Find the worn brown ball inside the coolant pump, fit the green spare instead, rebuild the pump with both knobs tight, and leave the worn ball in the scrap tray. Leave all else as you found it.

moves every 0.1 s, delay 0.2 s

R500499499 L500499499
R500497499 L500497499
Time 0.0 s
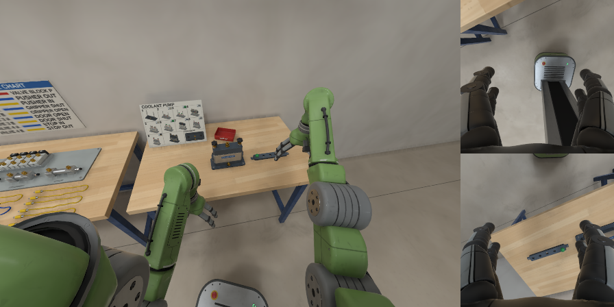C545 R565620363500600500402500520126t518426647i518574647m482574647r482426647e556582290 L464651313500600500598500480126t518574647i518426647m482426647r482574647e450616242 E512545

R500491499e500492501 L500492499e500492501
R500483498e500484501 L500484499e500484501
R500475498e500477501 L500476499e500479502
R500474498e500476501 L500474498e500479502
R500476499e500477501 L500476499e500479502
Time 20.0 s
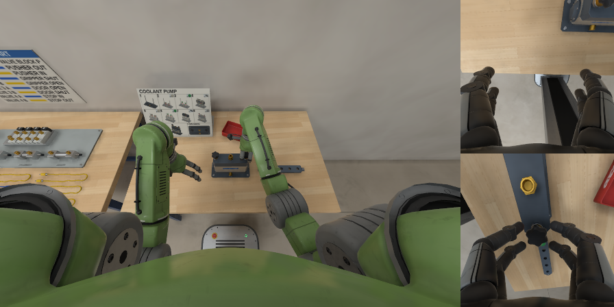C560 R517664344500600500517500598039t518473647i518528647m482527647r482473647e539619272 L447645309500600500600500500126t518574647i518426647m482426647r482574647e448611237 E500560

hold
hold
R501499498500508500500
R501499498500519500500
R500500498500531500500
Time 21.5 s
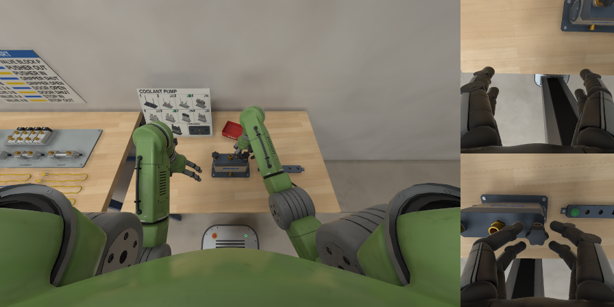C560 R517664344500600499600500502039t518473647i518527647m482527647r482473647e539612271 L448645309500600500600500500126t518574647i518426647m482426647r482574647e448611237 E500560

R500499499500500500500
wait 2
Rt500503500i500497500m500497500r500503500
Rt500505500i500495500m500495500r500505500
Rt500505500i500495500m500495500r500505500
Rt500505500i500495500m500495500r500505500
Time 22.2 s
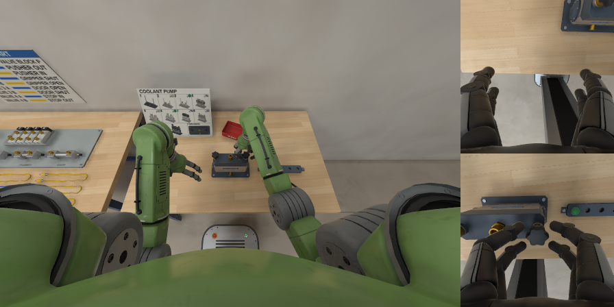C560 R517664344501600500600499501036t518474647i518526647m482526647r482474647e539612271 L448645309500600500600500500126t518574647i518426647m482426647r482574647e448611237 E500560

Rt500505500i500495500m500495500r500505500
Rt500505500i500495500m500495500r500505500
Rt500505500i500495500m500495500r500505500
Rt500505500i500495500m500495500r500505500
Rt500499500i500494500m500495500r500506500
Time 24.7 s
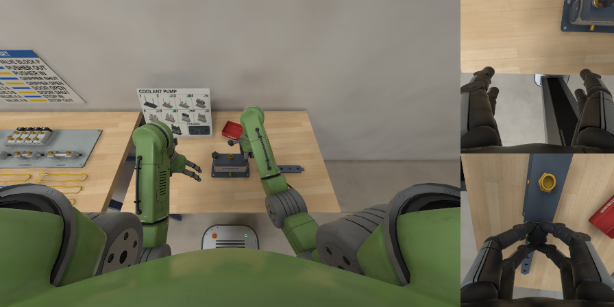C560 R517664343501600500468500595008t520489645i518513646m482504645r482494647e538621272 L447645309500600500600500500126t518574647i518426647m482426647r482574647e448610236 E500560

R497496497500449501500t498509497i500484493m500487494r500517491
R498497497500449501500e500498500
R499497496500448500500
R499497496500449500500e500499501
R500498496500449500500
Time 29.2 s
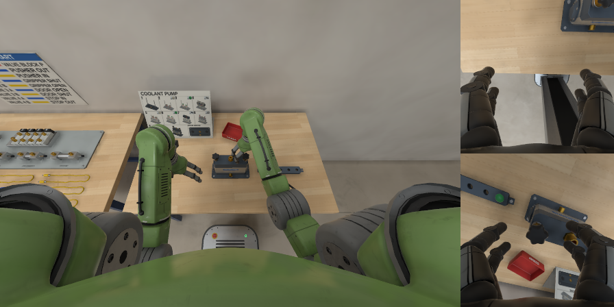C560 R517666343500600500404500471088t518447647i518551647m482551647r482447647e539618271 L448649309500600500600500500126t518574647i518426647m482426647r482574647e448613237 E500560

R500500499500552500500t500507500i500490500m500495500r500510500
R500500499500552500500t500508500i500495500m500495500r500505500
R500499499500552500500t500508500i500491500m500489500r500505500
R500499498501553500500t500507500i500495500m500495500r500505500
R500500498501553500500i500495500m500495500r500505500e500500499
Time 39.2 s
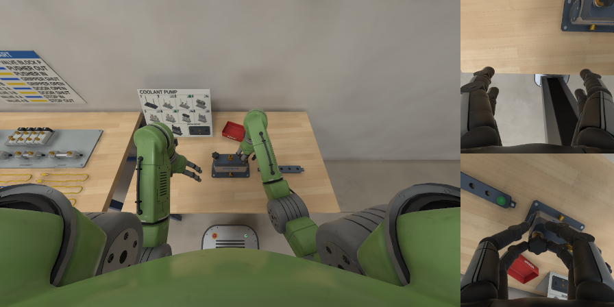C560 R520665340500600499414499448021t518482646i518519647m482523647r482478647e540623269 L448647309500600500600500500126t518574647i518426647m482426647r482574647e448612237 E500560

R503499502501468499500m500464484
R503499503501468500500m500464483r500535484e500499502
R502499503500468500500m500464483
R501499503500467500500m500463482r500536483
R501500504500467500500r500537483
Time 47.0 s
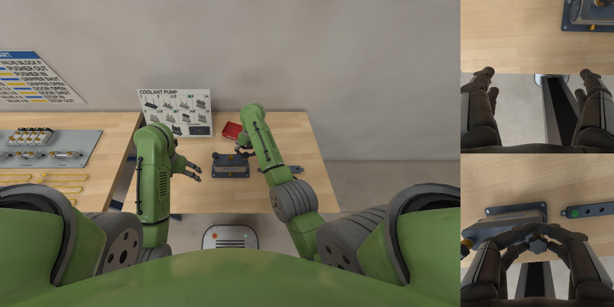C560 R517665348500600501600500492000t518490642i518504640m482524646r482478646e539605274 L447647309500600500600500500126t518574647i518426647m482426647r482574647e448612237 E500560

R497499498500478500500t500501500i500498499m500480493r500520493
R496499498500472500500t500504498i500495497m500476491r500523491
R496498497500468500500t500505498i500494497m500475491r500524490
R496498497500466500500t500503499i500497498m500476491r500523491
R496498496500465500500t500501500i500498500m500477492r500522492
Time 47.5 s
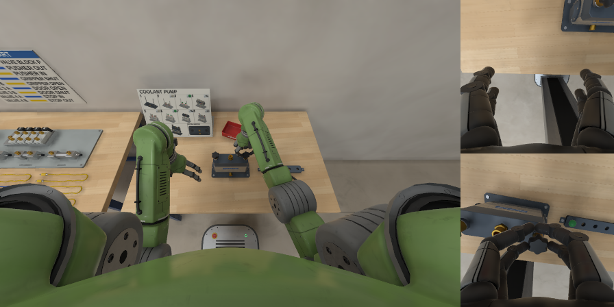C560 R516664348500600500597500526000t518490642i518504640m482524646r482478646e538606274 L447646309500600500600500500126t518574647i518426647m482426647r482574647e448611237 E500560

R496497496500464500500i500499500m500478492
R496497496500464500500i500499500m500479492r500521492e499508500
R497497495500465500500t501500500i500501500m500480493r500520493
R497497494500465500500t500499500m500481493r500519493
R498497494500464500500i500501500m500482493r500518493
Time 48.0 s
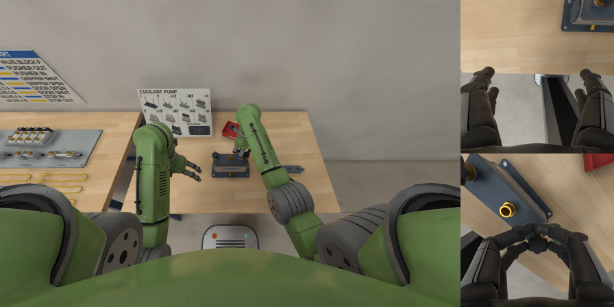C560 R513663346500600500561500579000t518490642i518504640m482524646r482477646e538609273 L447646309500600500600500500126t518574647i518426647m482426647r482574647e448611237 E500560

R499497494500465500500i500501501m500482494
R499497494500465500500t500501500i500499500m500480493r500520493
R500498494500465500500i500498499m500479492r500521492
R500498494500464500500
R501498493500464500500i500499500m500480493r500520493
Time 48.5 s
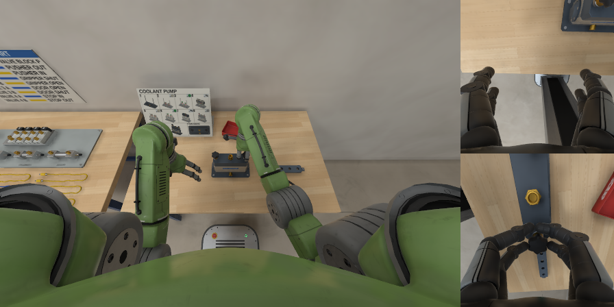C560 R512663343499600500501500600000t518489642i518505641m482524646r482477646e538612271 L447645309500600500600500500126t518574647i518426647m482426647r482574647e448610237 E500560

R502497494500465500500i500501500m500481493r500519493
R503497494500465500500t500499500m500482493r500518493e501509498
R503498495500465499500i500502500m500483494
R504498495500465499500i500502501r500517494
R504497495500465500500t500501500i500499500m500481493r500520493
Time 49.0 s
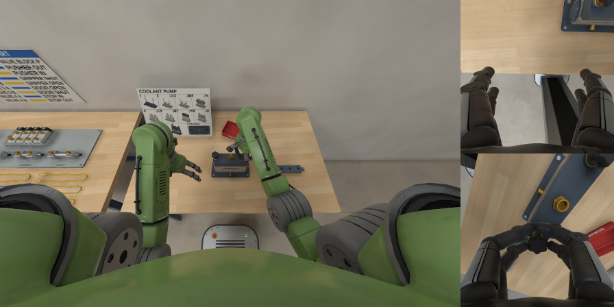C560 R513663340499600500440500580000t519490642i518505640m482524646r482477646e538615269 L447645309500600500600500500126t518574647i518426647m482426647r482574647e448611237 E500560

R505498496500464500500t500502499i500496499m500479492r500522492
R505498497501465500500t500503499i500496498m500478492r500523491
R504497497501465500500t500501500m500479492r500522492
R505497498500465500500i500499500m500480493r500521492
R505497498500465500500t500499500i500501500m500481493r500520492
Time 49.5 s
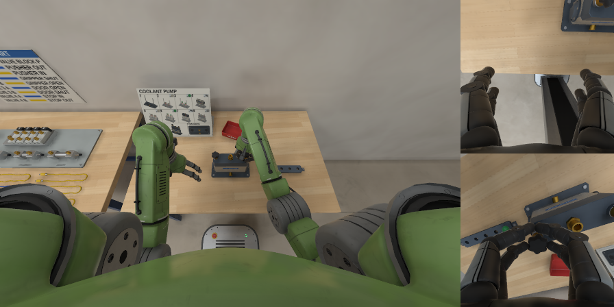C560 R516663339499600499404500526000t519490642i518504640m482523646r482477646e539619268 L447645309500600500600500500126t518574647i518426647m482426647r482574647e448610237 E500560

R506497499500465500500t500499500i500502501m500482494r500518493e501500500
R506497501501464500500t500498501i500503501m500484495r500517494
R505497501501464500500t500499501i500501501m500483494r500518494e501498501
R504497501501465500500t500501500i500499500m500481493r500519493
R503498502501465500500i500498499e500498502
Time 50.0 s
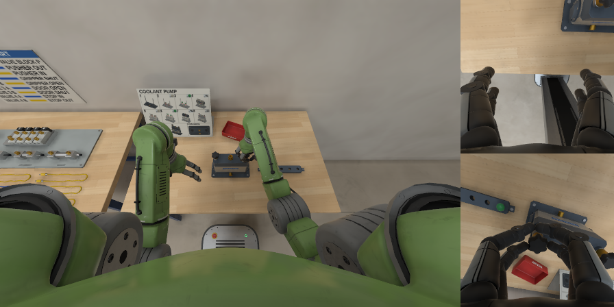C560 R519663339500600499408499462001t519489642i518506641m482524646r482477646e540621268 L447646309500600500600500500126t518574647i518426647m482426647r482574647e448611236 E500560

R503498503501465500500t500501499i500499499m500482493r500519493
R503498503500464500500t500499500i500502500m500484494r500517494
R502497504500464500500t500498501i500503502m500485495r500516495e500500505
R502497505500465500500i500502501m500484495r500517494 L500500499
R501497505501465500500t500501499i500498499m500481493r500520492e500499504
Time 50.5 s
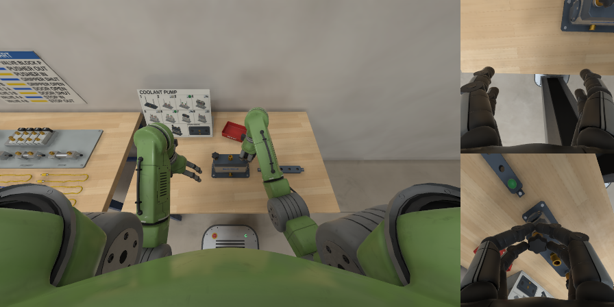C560 R521664341500600499450499414000t519489642i518505640m482523646r482477646e540622270 L447647309500600500600500500126t518574647i518426647m482426647r482574647e448612237 E500560

R500498504501465500500m500481493r500519493
R499498504501466501500t500501499i500499499m500482493r500518493
R499498503500470501500m500482493e499498504
R499498502500474500500i500499500m500481493r500519493
R499498501500481500500t500501500m500480492r500521492
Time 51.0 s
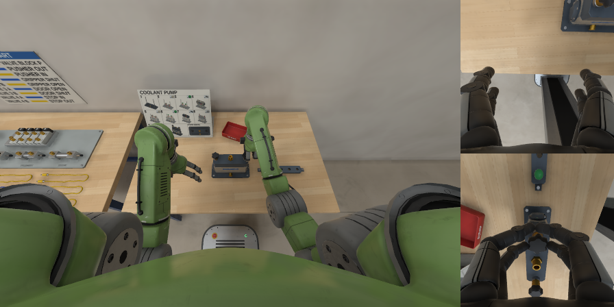C560 R521664344501600500512500401000t519489642i518505640m482524646r482477646e540623273 L447647309500600500600500500126t518574647i518426647m482426647r482574647e448612237 E500560

R499498500500487500500i500498499m500479492
R500498499501493500500
Ri500499500m500480493r500520493
R500498498500500501500i500500501m500481493r500519493
Rt500499500i500501500
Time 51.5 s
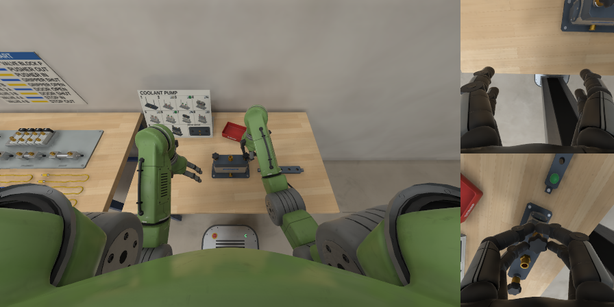C560 R521665345501600500543500410000t519490642i518504640m482523646r482477646e539624273 L448648309500600500600500500126t518574647i518426647m482426647r482574647e448613236 E500560

Ri500501500m500482493r500518493
Rt500499501m500483494r500518494
R500500499t500494502i500507503m500489496r500512496
R501501499t500486504i500518505m500500499r500500499
Rt500481503i500525505m500507500r500492500
R501501498500501500500t500485502m500508500r500491500
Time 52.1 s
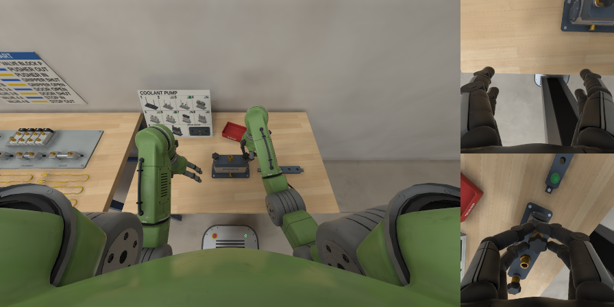C560 R521665345500600500543500410003t519487643i518507641m482524646r482477646e539624273 L447648309500600500600500500126t518574647i518426647m482426647r482574647e448613236 E500560

R501500498500507500500t500492501i500512502m500508501r500492501
R501499497500514500500i500505501m500504501r500496501
R501499495500525500500r500499500
R501500494500534500500
R501500492500542500500
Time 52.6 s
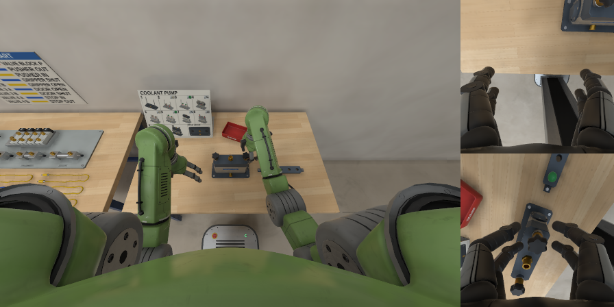C560 R522666345500600500533500406047t519468647i518531647m482532647r482468647e540624273 L448648309500600500600500500126t518574647i518426647m482426647r482574647e448613237 E500560

R501499491500547500500
R499499491500550500500
R497500493500550500500
R494500494500551500500
R493500495500551500500
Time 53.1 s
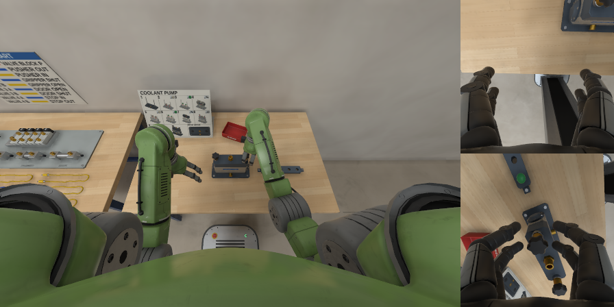C560 R522666341500600500457500410048t519468647i518532647m482533647r482468647e541620269 L448648309500600500600500500126t518574647i518426647m482426647r482574647e448613237 E500560

R493500495500550500500
R493499496500551500500e499494498
R494499497500551501500
R493499499500550501500
R493499501500550500500
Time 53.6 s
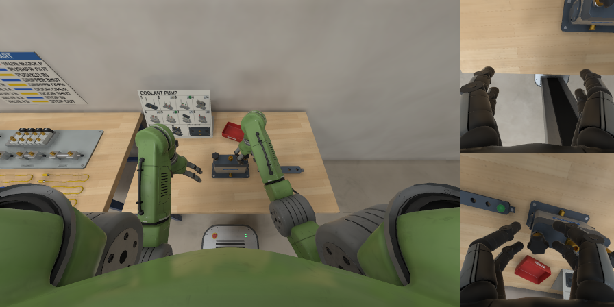C560 R518666339501600500402501482048t519468647i518532647m482533647r482468647e540616267 L448648309500600500600500500126t518574647i518426647m482426647r482574647e448613237 E500560

R493499502500551500500e497496505
R494500503500551500500
R495500504500550500500e498497505
R496499505501550500500e498499506
R497500506501551500500
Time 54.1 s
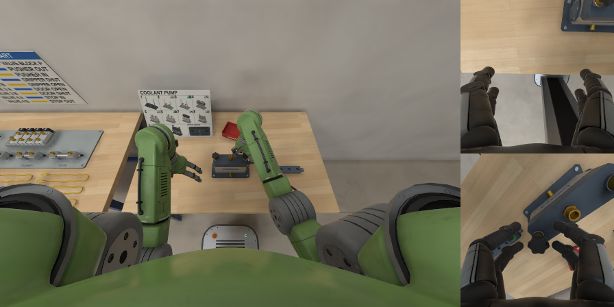C560 R514665340500600499427500568048t519468647i518532647m482533647r482468647e539612268 L448648309500600500600500500126t518574647i518426647m482426647r482574647e448613237 E500560

R498499507501551501500
R499499506500550501500e499498506
R501500506500551500500
R503499506500551500500
R504498506501551500500e500499504
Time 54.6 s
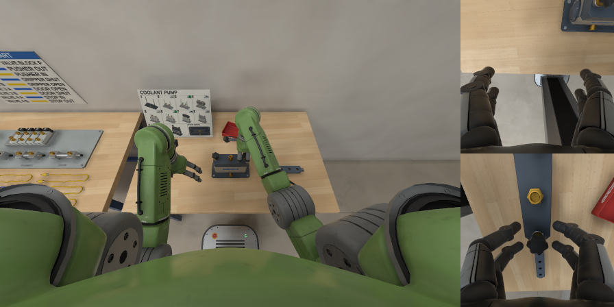C560 R513665344499600500512500599048t519468647i518532647m482533647r482468647e538609272 L448647309500600500600500500126t518574647i518426647m482426647r482574647e448612237 E500560

R505499505501550500500
R506499503500550500500e501502503
R507498502500549500500
R507499501500545500500e502499500
R506499500500539500500
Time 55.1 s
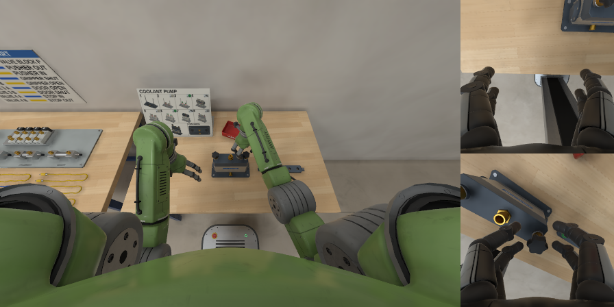C560 R515663348500600500587500549048t519468647i518532647m482533647r482468647e538607274 L448645309500600500600500500126t518574647i518426647m482426647r482574647e448611237 E500560

R505500499500530500500
R503499499501520500500t500503500i500497500m500497500r500503500
R502499499500510499500t500508500i500491500m500491500r500508500e500503500
Rt500506500i500495500m500494500r500505500
R500500500500500500500t500508498i500488497m500488497r500512497
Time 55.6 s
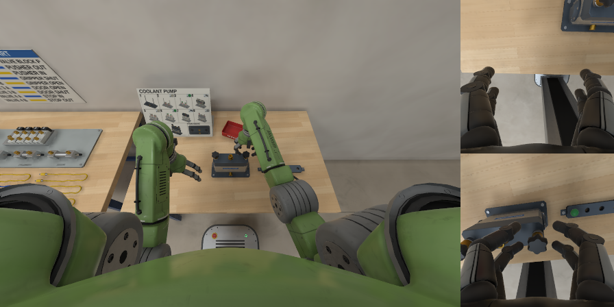C560 R518663348500600500599500487047t519468647i518531647m482532647r482468647e539605273 L448645309500600500600500500126t518574647i518426647m482426647r482574647e448611237 E500560

Rt500502500i500498500m500498500r500502500
Rt500504500i500496500r500499500
Rt500500501m500498499r500501500
Rt500511497i500483495m500481494r500518495
Rt500520491i500470486m500468486r500532487
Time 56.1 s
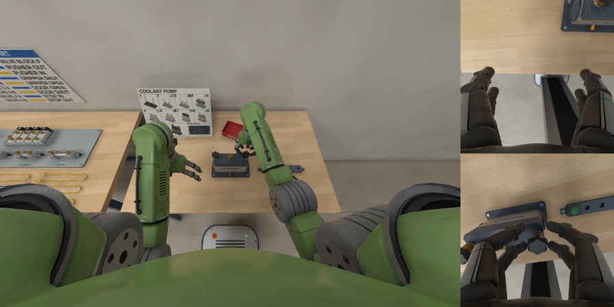C560 R518663348500600500599500485029t519477646i518522646m482525647r482475646e539606274 L448645309500600500600500500126t518574647i518426647m482426647r482574647e448611237 E500560

R500499499t500523488i500467481m500462480r500538481
Rt500511494i500485491m500467485r500532485
Rt500489506i500518508m500497501r500503501
hold
Rm500495501r500504501
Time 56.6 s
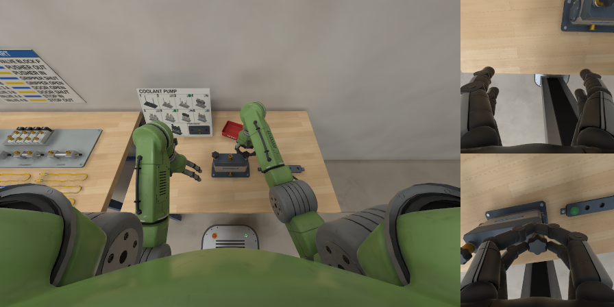C560 R518663348500600500599500485000t519491641i518502638m482523646r482477646e539606274 L448645309500600500600500500126t518574647i518426647m482426647r482574647e448611237 E500560

Rt500496501r500506500
R500500499500499500500m500493499r500507499
R500500499500496500500m500492499
R499500498500491500500m500491498r500508498
R498500498500483500500r500509498
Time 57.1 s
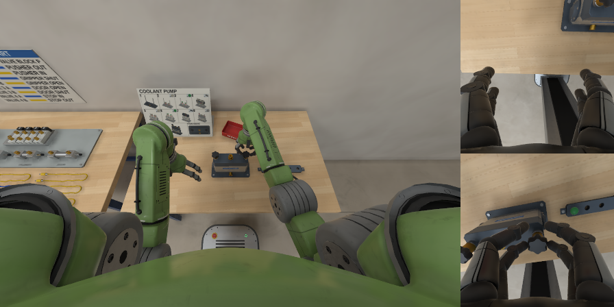C560 R518662348500600500599500485023t519480647i518519646m482524648r482476648e539606274 L448645309500600500600500500126t518574647i518426647m482426647r482574647e448611237 E500560

R496500499500477500500m500490497
R495500498500471500500r500510497
R495499498501467500500m500489496r500511497
R496499497501465500500m500488496
R496499496500465500500r500512497
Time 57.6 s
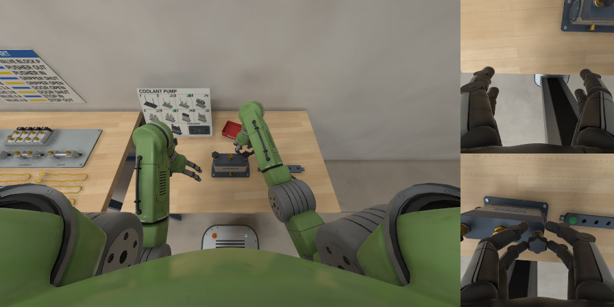C560 R516662348500600500598500519023t519480647i518520646m482524648r482477648e538607274 L448645309500600500600500500126t518574647i518426647m482426647r482574647e448611237 E500560

R496499495500465500500m500487495r500512496
R497498494500464500500r500513496
R497498494500464500500m500486495
R498497494500464500500m500485495r500513495e499508499
R498497493500464500500m500484495r500514495
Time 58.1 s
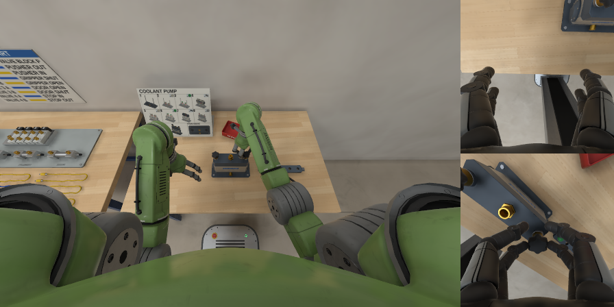C560 R514662346500600501566500575023t519480647i518520646m482524647r482477647e538609273 L448645309500600500600500500126t518574647i518426647m482426647r482574647e448611237 E500560

R499498493500465500500
R500498493500465500500m500483494r500515495
R500498493500464500500m500482494
R501498494499464500500m500481493
R501498494499464500500m500480493r500516494
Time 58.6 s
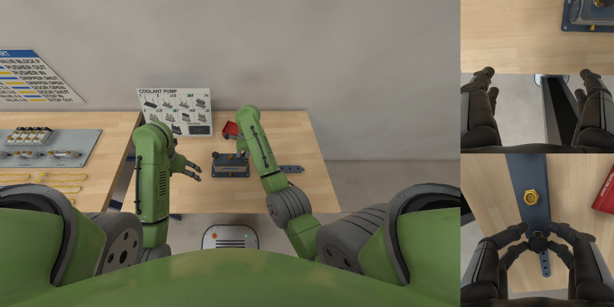C560 R512662343499600501506499600023t519480647i518520646m482524647r482478647e538613271 L448645309500600500600500500126t518574647i518426647m482426647r482574647e448610237 E500560

R502498494500464500500
R503498494501464500500m500479493r500517494
R503498495500465500500r500518494e501509499
R504498495500465499500m500479492
R505498495500464499500m500478492r500519493
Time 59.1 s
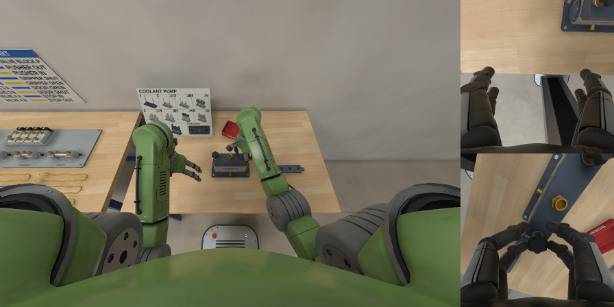C560 R513662341499600500443499582023t519480647i518520646m482523647r482477647e538616270 L447645309500600500600500500126t518574647i518426647m482426647r482574647e448610237 E500560

R506498496500464500500m500478492
R506498497500464500500m500477491r500520492
R506498497500465500500
R506497497501465500500m500476491r500521492e502498498
R506497498501464500500
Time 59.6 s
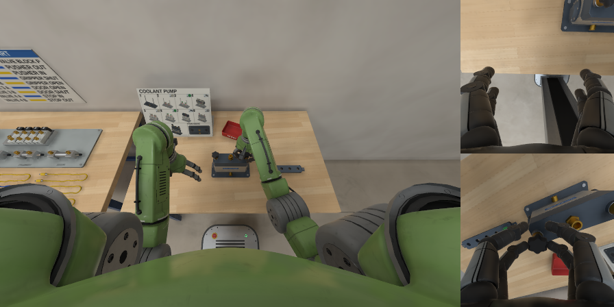C560 R516662339499600499404500529023t519480647i518520646m482523647r482477647e539620269 L448645309500600500600500500126t518574647i518426647m482426647r482574647e448611237 E500560

R506497498500464499500m500475490r500522492e501498499
R506497499500464500500m500474490
R506497501501465500500e501498501
R505497502501465500500r500523491
R505498502501464500500m500473489r500524491e500498502
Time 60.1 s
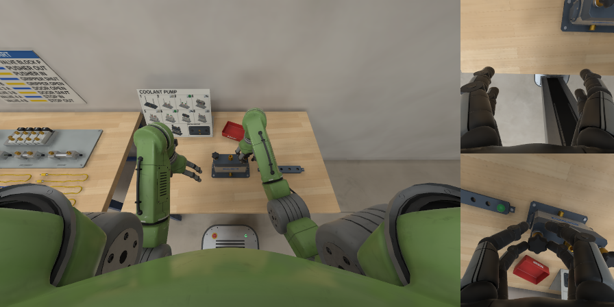C560 R519663339500600499407499464023t519480647i518520646m482523647r482477647e540622268 L448646308500600500600500500126t518574647i518426647m482426647r482574647e448612236 E500560

R505498503501464500500m500473489
R504497503500464500500r500525490
R503497504500464500500m500472488e500499504
R502498504501465500500
R501497504501465501500m500471488r500526489
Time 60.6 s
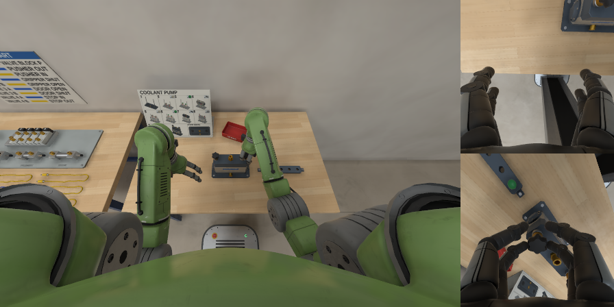C560 R521664341501600499449499414023t519480647i518520646m482523647r482477647e540623270 L448647309500600500600500500126t518574647i518426647m482426647r482574647e448612237 E500560

R501497504500464501500e499499505
R500498504500465500500m500471487r500527489
R499498504501469500500m500471487r500528488
R499498503501474501500m500470487e499498503
R499498501500481501500r500529488
